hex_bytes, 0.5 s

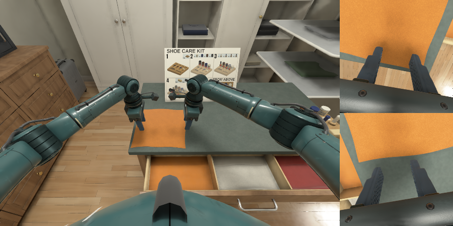R 78 507 443, -10 99 -1, -1 0 100, 44. L -126 509 439, 11 99 0, 1 0 -100, 44. Base. Head 0 45. Camera 1427, 0 71 71, 100 0 0

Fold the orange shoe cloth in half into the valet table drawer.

8C79E49F18008008009A16E061D9A68008008009AB800800800800800
